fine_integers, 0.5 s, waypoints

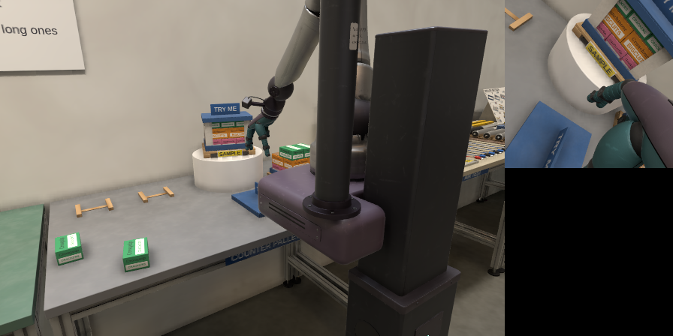R 500 -56 1021, 0 0 -100, 100 0 0, 96, tips 15 -12 123, 24 104 125, 6 107 126, -10 40 66, -22 39 59. Base. Camera -393 491 1275, 83 -48 -29, -51 -86 -3
49985,-5647,102115,-22237,-22135,8,9600,1472,-1242,12277,2396,10445,12476,603,10665,12571,-990,4043,6564,-2165,3913,5933,0,0,0

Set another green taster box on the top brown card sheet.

49153,14450,99605,-22223,-22158,-1,9600,1473,-1271,12328,2399,10565,12461,595,10707,12553,-992,4038,6569,-2153,3914,5939,1,-7,0
